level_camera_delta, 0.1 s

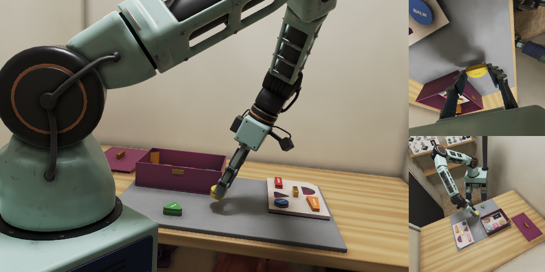R 73 318 834, -36 92 11, -30 -1 -95, 59. Camera 397, 2 24 97, 100 -7 0

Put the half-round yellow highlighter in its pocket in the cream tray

R524491514500532500489
